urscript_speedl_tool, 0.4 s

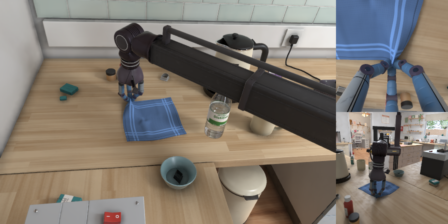R -95 594 754, -3 99 12, -97 -6 23, 0, tips 0 -7 148, 5 6 148, -5 3 148. Camera 623, 5 66 75, 100 -7 0

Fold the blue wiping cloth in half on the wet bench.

speedl(in_tool([0.001, 0.000, -0.018, -0.15, -0.30, 0.00]), a=5)
rq_move(255)
set_thumb([0.000, 0.000, 0.000])
set_index([0.000, 0.000, 0.000])
set_middle([0.000, 0.000, 0.000])
